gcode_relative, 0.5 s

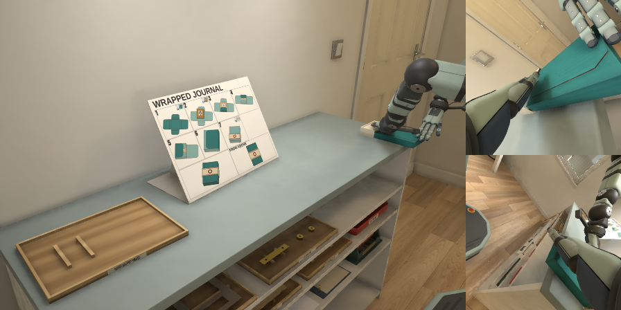R 435 -117 868, 1 2 -100, -6 100 2, 24, tips 47 87 63, 23 121 81, 4 126 89, -13 123 81. L 558 26 855, 19 -21 -96, -63 72 -28, 25, tips 47 -87 62, 22 -120 81, 4 -129 85, -15 -122 81. Base. Camera -64 1372 1397, 68 -61 -40, -67 -75 0

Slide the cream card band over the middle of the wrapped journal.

T1 G91 G1 X7.9 Y0.5 Z0.9 A0.0 B0.0 C0.0 S23.1
T1 M100 (ring) -2.5 -2.0 0.3
T2 G91 G1 X0.0 Y0.0 Z0.0 A0.0 B0.0 C0.0 S10.3
T2 M100 (index) -0.5 -1.4 0.7
T2 M100 (ring) 0.0 -0.6 -0.6
